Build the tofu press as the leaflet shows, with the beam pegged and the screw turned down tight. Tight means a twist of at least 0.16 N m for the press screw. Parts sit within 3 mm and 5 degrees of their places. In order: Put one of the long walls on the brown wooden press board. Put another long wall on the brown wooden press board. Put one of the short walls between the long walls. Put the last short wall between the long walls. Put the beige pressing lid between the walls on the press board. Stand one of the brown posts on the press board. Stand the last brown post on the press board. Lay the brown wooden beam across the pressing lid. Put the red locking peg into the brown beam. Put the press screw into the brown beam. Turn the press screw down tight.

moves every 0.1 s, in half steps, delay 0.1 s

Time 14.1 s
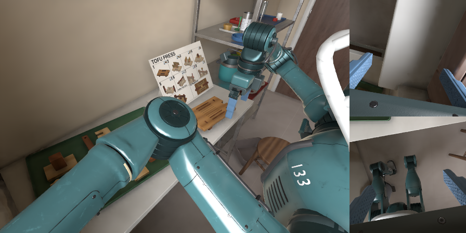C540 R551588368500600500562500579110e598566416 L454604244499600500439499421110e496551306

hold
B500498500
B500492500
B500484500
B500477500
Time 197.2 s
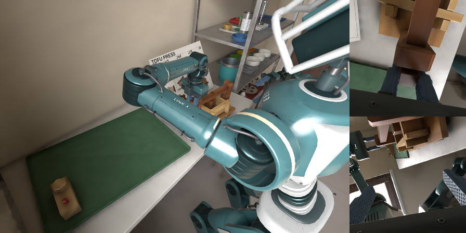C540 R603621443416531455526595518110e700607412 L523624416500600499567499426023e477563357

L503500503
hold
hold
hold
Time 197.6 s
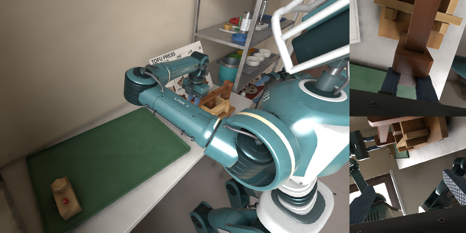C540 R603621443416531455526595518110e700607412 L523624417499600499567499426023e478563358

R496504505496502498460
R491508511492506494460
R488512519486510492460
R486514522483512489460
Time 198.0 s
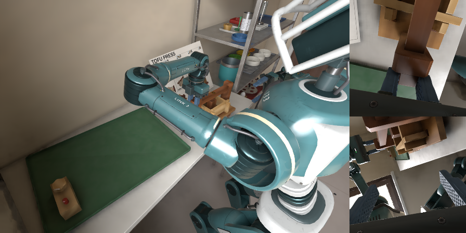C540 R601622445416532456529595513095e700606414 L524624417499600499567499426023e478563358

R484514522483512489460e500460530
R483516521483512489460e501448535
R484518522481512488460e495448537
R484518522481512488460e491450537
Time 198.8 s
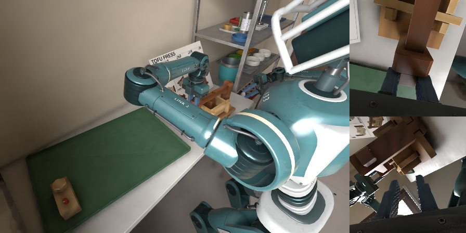C540 R594630455414536463545588481023e697589427 L523624417499600499567499426023e478563358

R484516522483512489500
R484516522483512489500
R485516520480512490500
R485516520481514488500
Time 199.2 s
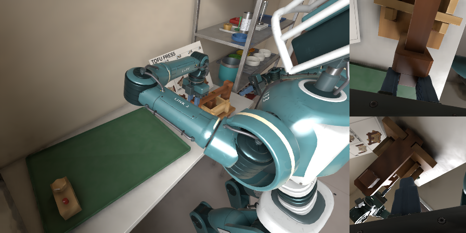C540 R591633459415538465550580466000e693582434 L523624417499600499567499426023e478563358

R484516522483514489500
R484516524483512489500e479492524 Le498500499
R484516522483512489500e480498522
R485516520483512489500e481498520
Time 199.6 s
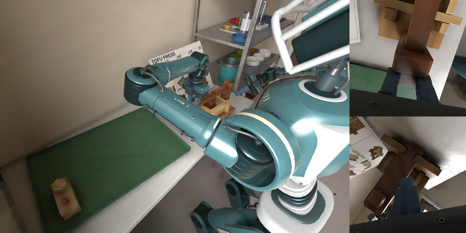C540 R588637464415542468553570451000e688579439 L523624417499600499567499426023e478563358

R483514519484512491500e481496520
R481516514486510492500e482500518
R476514510490508494500e480504518 Le498502499
R474514504493504495500e479504519
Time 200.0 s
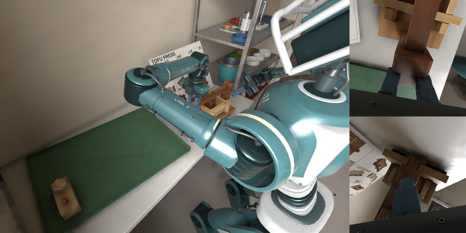C540 R584640467415544470553560440000e684579443 L524624417500600499567499426023e478563358

R471516501497502497500e480506518 Le498502499
R468514500e479510515
R471512497e482508512
R477510497e488506508
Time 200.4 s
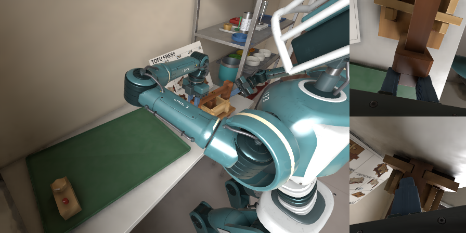C540 R577643467416545470553558438000e679580447 L523624417499600499567499426023e478564358

Re494506504
R496502498
hold
R500500500
R500500500
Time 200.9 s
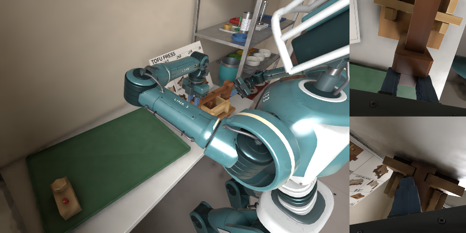C540 R575644467416545470553558438000e677581448 L523624417499600499567499426023e478564358

R499502497
R499504493
R498506488
R498506488
R497506492
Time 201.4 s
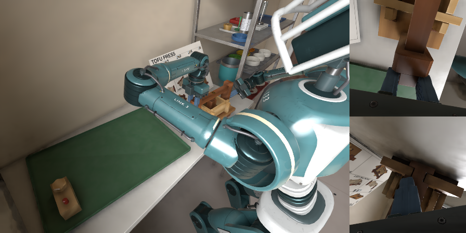C540 R575645465416545470553558438000e677582448 L523624417500600499567499426023e478564358

R496502494
R494500493
hold
hold
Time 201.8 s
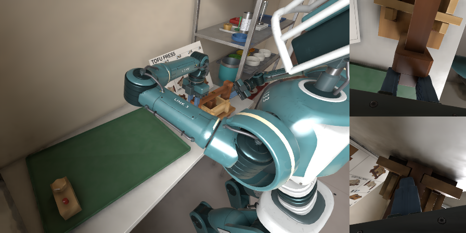C540 R574646464416545470553558438000e677582448 L523624417499600499567499426023e478564358

hold
hold
L501500503
hold
R498500499
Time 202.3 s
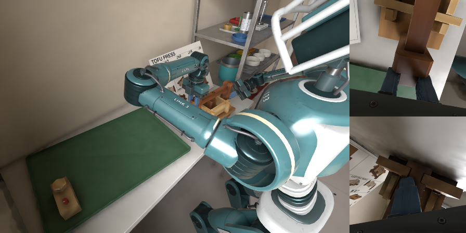C540 R574646464416545470553558438000e677582448 L524624417500600499567499426023e478564358

L502500501
hold
hold
L500500500500500500521
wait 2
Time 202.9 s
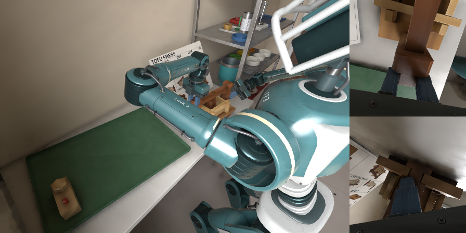C540 R574646464416545470553558438000e677582448 L524624417499600499567499426025e478564358

hold
hold
hold
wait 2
R508496501 L489494491
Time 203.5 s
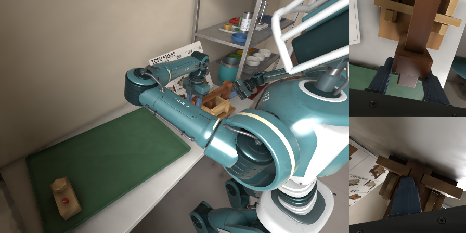C540 R574645464416545470553558438000e677582448 L524624417499600499567499426044e478564358

R518494503 L476488479
R528490505500502500500 L462482467500498500500
R535488510 L450480458500494500500e470490442
R537486509500500500500 L444484453503488499500e465492427
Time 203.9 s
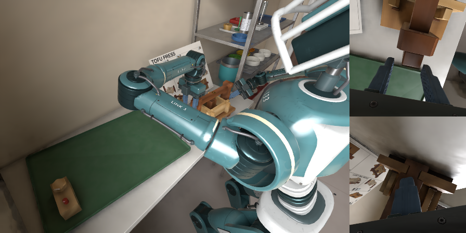C540 R578644465416545471553558438000e680582446 L518621412500600499568499426044e475563353

R534486508502498501500 L444490448504480500500e468494422
R529486503505496504500 L441496445506474500500
R526486500507496505500 L438498442508468501500
R521486496507494505500 L437502439509464499500
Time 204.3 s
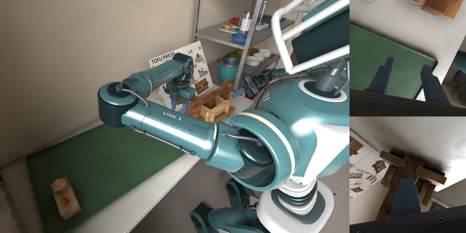C540 R585641466415544470552560440000e685581442 L505619400500600503578502438044e468562336

R516486492508494506500 L433502437509462499500
R515486489510494506500 L430504438509462499500
R516484487510492506500 L430504440509462499489
R514482486510490508500 L430502438509462499500
